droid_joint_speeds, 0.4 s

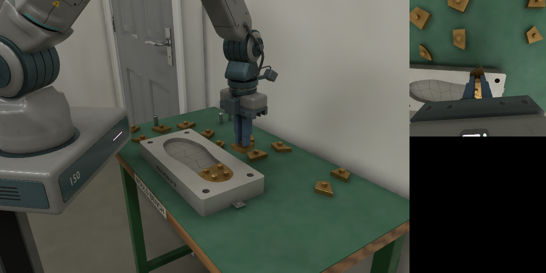R joints 5 42 37 117 -43 36 12, 469 187 883, 0 0 -100, 77 -64 0, 12. Torso joints 560. Base. Camera 531 -580 1231, -18 90 -40, 98 18 -4

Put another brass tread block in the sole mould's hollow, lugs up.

[-0.08, -0.35, -0.18, 0.70, -0.13, -0.48, 0.57, 1.00, 0.002, 0.000, 0.000, 0.000]
